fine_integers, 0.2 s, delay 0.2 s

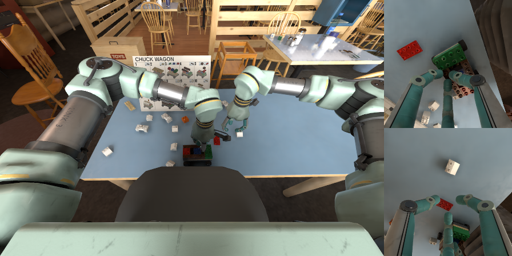R 476 -187 814, 0 0 -100, -100 5 0, 37, tips 0 -27 147, 23 13 146, -23 14 146. L 390 -44 798, 1 0 -100, -100 -3 -1, 13, tips 0 11 146, 14 -12 149, -12 -8 148. Base. Head 0 52. Camera 101 -2 1284, 62 0 -79, 0 -100 0
47623,-18707,81403,-21638,22717,32,3705,0,-2684,14700,2263,1328,14638,-2274,1359,14638,39001,-4427,79817,-22455,21858,-72,1322,0,1106,14620,1410,-1202,14942,-1209,-754,14819,0,0,0,-8,9006

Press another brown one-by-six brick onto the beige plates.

47611,-18701,81389,-21642,22723,20,3729,0,-2679,14703,2234,1396,14652,-2276,1391,14594,39039,-4300,79514,-22450,21867,-56,1550,0,1308,14723,1132,-604,14671,-1809,-1354,15019,10,3,-3,16,9001
